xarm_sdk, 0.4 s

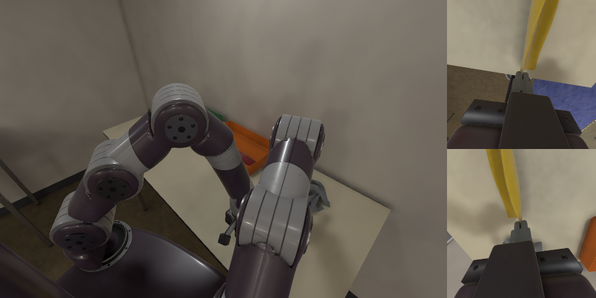R 531 -145 115, 0 0 -100, 29 96 0, 2. L 305 -73 115, 0 0 -100, -29 -96 0, 2. Base. Camera -16 -210 760, 67 40 -62, 49 -87 -3
right.set_servo_cartesian([530.5, -145.3, 115.0, -180.0, 0.1, 162.9])
right.set_gripper_position(21)
left.set_servo_cartesian([305.4, -73.2, 114.7, 179.8, 0.2, -17.1])
left.set_gripper_position(20)
base.move(0.0, 0.0, 0.0)

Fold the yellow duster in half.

right.set_servo_cartesian([541.3, -107.4, 85.3, -180.2, 0.2, 162.9])
right.set_gripper_position(0)
left.set_servo_cartesian([316.4, -35.9, 83.7, 179.9, 0.1, -17.1])
left.set_gripper_position(0)
